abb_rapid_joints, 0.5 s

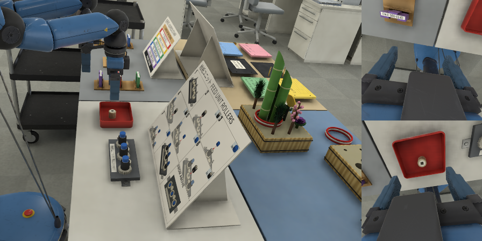R joints -48 27 66 0 -93 32, 424 173 117, 0 0 -100, 28 -96 0, 94. L joints 24 -19 124 0 -105 -8, 290 311 131, 0 0 -100, 28 -96 0, 94. Torso joints 800. Base. Camera 645 -816 651, 1 85 -53, 99 7 14
T_ROB_R: MoveAbsJ [-48.4,27.4,65.9,0.1,-93.2,32.3], vmax, fine, tool0;
T_ROB_R: g_MoveTo 94.0;
T_ROB_L: MoveAbsJ [24.2,-19.4,124.2,-0.1,-104.8,-8.2], vmax, fine, tool0;
T_ROB_L: g_MoveTo 94.0;
Set_torso [800.0];
Set_base [0.0,0.0,0.0];

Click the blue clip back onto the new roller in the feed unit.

Stop;
